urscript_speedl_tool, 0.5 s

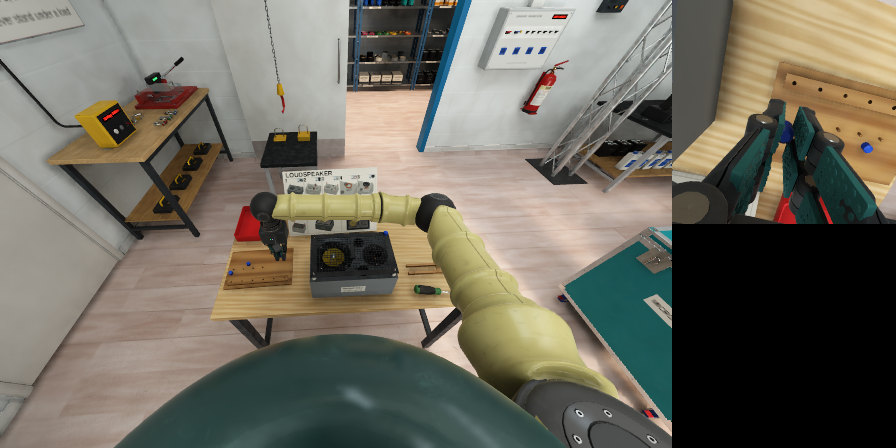R -201 674 466, 0 100 1, -100 0 -4, 11. Base. Head -5 48. Camera 839, 0 74 67, 100 0 0

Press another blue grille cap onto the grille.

speedl(in_tool([0.051, -0.250, -0.074, 0.00, 0.01, 0.04]), a=5)
rq_move(255)
set_base([0.000, 0.000, 0.000])
set_head([0.00, 0.00])
